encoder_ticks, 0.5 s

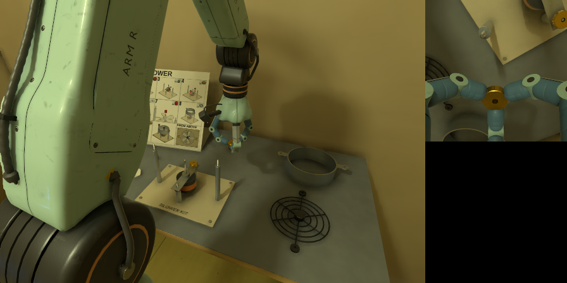R joints 3 14 114 0 44 -31, 418 -20 165, 0 0 -100, 88 47 0, 19, tips 0 -19 131, 15 9 131, -14 8 131. Torso joints 280. Base. Camera -113 -190 526, 78 34 -53, 39 -92 0
2078,2213,3344,2053,2551,1692,19,0,-19,131,15,9,131,-14,8,131,280,0,0,2048

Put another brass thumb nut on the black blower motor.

1925,2137,3499,2017,2474,1858,5,0,-14,129,8,5,127,-8,4,127,280,0,0,2048
